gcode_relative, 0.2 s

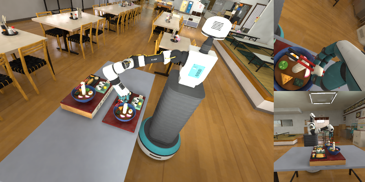R 399 -455 975, -1 0 -100, 18 98 -1, 19, tips 15 28 124, 24 62 125, 6 62 125, -10 42 56, -22 42 51. Base. Camera 1015 -291 1602, -76 -10 -64, -27 95 17

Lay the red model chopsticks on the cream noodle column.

G91 G1 X-8.8 Y11.9 Z1.7 A-0.4 B-0.2 C5.6 S4.0
